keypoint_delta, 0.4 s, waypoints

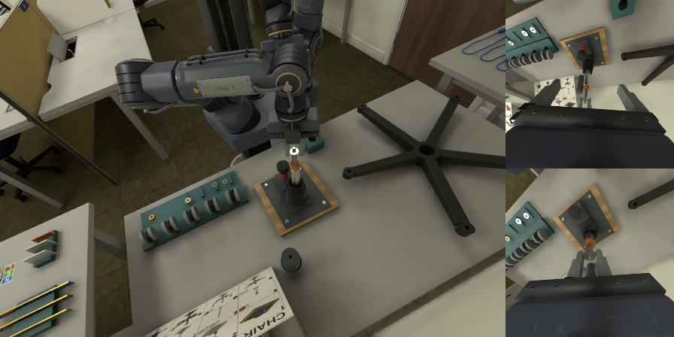R 22 461 374, 0 100 0, 99 0 -11, 23. L 22 412 575, 1 85 -52, 100 0 3, 110. Base. Camera 1426, -15 80 58, 98 18 0

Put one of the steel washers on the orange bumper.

R499507500506501498498501500 L499500500496500499505500500 B501500500
